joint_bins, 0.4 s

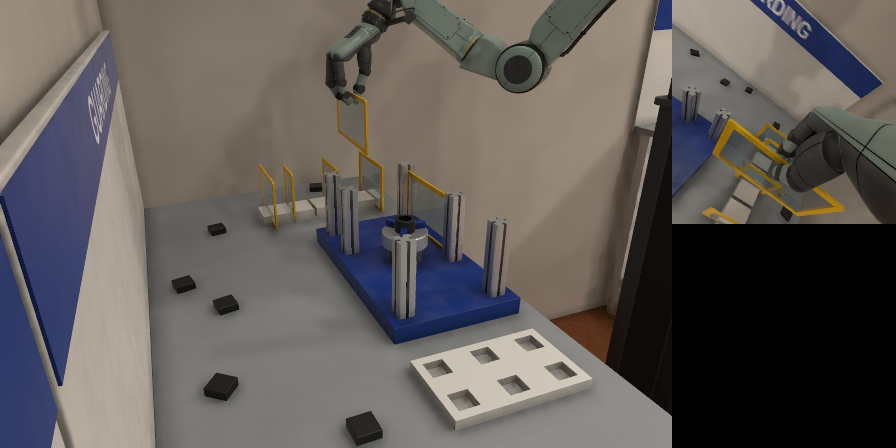R joints 45 30 95 28 -98 -41, 579 -350 297, 0 -1 -100, 99 10 0, 0, tips 20 46 149, 27 64 150, 5 65 149, -16 63 146. Torso joints 835. Base. Camera 900 873 532, -20 -89 -41, -97 23 -4

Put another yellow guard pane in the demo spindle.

103 113 161 119 120 154 0 128 128 128 128 128 128 128 128 128 128 128 128 128 128 128 128
